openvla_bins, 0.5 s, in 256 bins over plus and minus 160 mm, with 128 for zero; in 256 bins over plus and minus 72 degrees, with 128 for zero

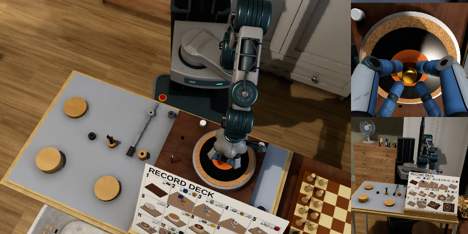R 174 125 1232, -1 45 89, -92 34 -18, 38, tips 0 -29 158, 28 0 157, 0 28 157, -28 0 158. Base. Camera 2053, 1 -45 -89

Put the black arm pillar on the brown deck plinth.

164 168 96 122 125 129 63 128 127 128 129 128 128 128 128 128 128 128 128 128 128 128
